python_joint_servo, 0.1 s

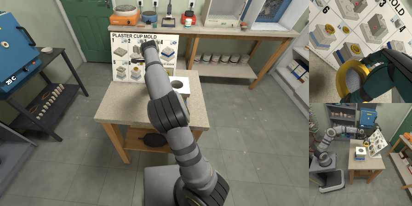R joints -44 36 -45 69 12 49 22, 619 118 143, 0 0 -100, 97 -25 0, 74, tips 12 -3 105, 18 83 106, 3 83 105. Torso joints 491. Base. Head -5 49. Camera 18 153 580, 65 -5 -76, -8 -100 0
arm.servo_j([-0.766, 0.632, -0.785, 1.198, 0.202, 0.860, 0.391])
arm.gripper.move(0.074)
arm.move_thumb(0.012, -0.003, 0.105)
arm.move_index(0.018, 0.083, 0.106)
arm.move_middle(0.003, 0.083, 0.105)
torso.move(0.491)
base.move(0.000, 0.000, 0.000)
head.move(-0.081, 0.860)

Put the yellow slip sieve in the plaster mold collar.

arm.servo_j([-0.765, 0.512, -0.806, 1.203, 0.166, 0.977, 0.337])
arm.gripper.move(0.059)
arm.move_thumb(0.012, 0.016, 0.106)
arm.move_index(0.017, 0.073, 0.108)
arm.move_middle(0.003, 0.075, 0.105)
head.move(-0.083, 0.860)
